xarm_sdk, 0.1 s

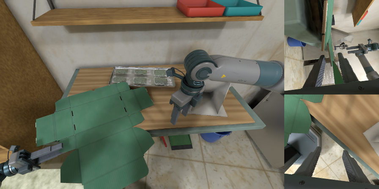R 439 -159 978, 0 0 -100, 61 -79 0, 61. L 361 375 836, 41 -91 0, 1 0 100, 36. Base. Head 0 46. Camera 134 1 1436, 69 0 -72, 0 -100 0
right.set_servo_cartesian([439.1, -159.5, 978.3, -179.9, -0.2, 37.6])
right.set_gripper_position(404)
left.set_servo_cartesian([361.0, 375.3, 836.0, 90.1, 0.3, 23.9])
left.set_gripper_position(237)
base.move(0.0, 0.0, 0.0)
head.move(-0.1, 45.9)

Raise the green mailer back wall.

right.set_servo_cartesian([439.0, -159.4, 978.3, -179.9, -0.1, 37.6])
left.set_servo_cartesian([361.4, 375.4, 835.0, 89.9, -0.1, 23.9])
left.set_gripper_position(0)
base.move(0.0, 0.1, 0.0)
